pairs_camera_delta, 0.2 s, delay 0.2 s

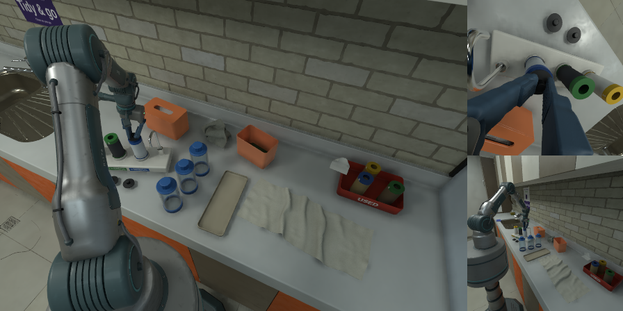R -421 -87 1018, -20 63 75, -98 -15 -13, 14. Base. Camera 901, 1 -65 -76

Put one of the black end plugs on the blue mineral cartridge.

position x=+0 y=+3 z=+5 grip=-10 | base forward=+0 left=+0 turn_left=+0.0
